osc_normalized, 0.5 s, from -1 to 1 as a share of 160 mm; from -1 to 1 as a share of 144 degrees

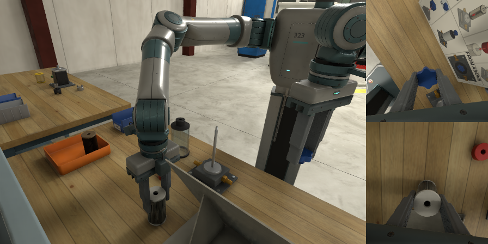R 741 -316 73, 0 0 -100, -93 36 0, 52. L 626 -3 260, 0 0 -100, 79 -62 0, 40. Base. Camera 1091 -75 536, -80 -38 -46, -44 90 2

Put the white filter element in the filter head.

[0.003, 0.004, 0.300, 0.000, 0.000, 0.000, 0.34, 0.000, 0.000, 0.000, 0.000, 0.000, 0.000, 0.52, 0.000, 0.000, 0.000]
